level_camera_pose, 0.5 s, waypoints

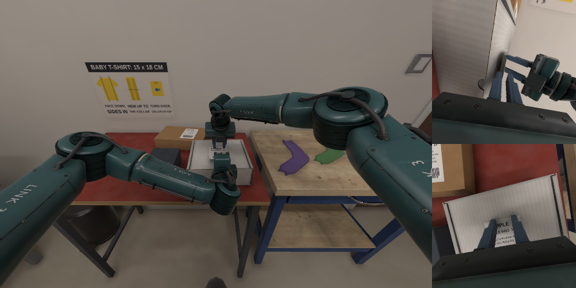R 14 330 528, -1 93 38, 100 0 2, 30. L 15 321 423, -2 21 98, -1 -98 21, 10. Base. Head 0 32. Camera 430, 0 52 85, 100 0 0
R504582382499593538600500502030 L504580356498521598499402521010 B500500500 E500500

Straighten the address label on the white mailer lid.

R504583382499593538600500503030 L504578349497521598499402521010 E501501
